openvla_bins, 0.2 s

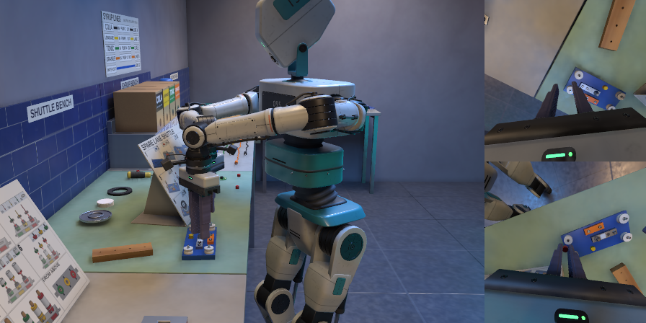R -104 147 1430, 1 97 25, -48 22 -85, 14. L -111 185 1228, 1 97 25, -60 -19 78, 34. Base. Camera 565, -1 -97 -24

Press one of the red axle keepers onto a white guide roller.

134 135 123 128 127 128 0 128 128 128 128 128 128 68 128 128 128
